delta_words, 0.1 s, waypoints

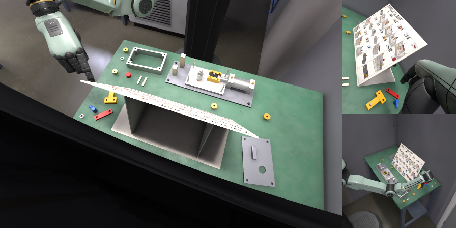R -289 435 365, 3 100 -6, 42 -6 -91, 66, tips 19 -1 149, 19 117 150, 8 52 89, -13 49 80. Base. Camera 1405, -1 92 40, 100 1 0

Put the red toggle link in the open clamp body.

R down 15 near 11 tipaway 0 close 14t500511500i500490500m500500500r500500499 B499500500
